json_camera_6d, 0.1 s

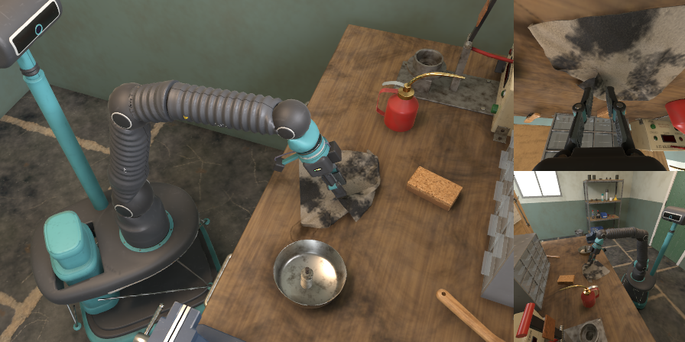R 188 34 1144, 51 59 62, 9 -76 64, 22. Camera 1804, -5 -62 -78
{"arm": {"position": [0.188, 0.034, 1.144], "rotation": [-0.852, 0.272, 0.447, 0.092, -0.762, 0.641], "gripper": 0.022}}

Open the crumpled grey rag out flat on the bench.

{"arm": {"position": [0.195, 0.006, 1.135], "rotation": [-0.876, 0.455, 0.157, -0.205, -0.648, 0.733], "gripper": 0.026}}
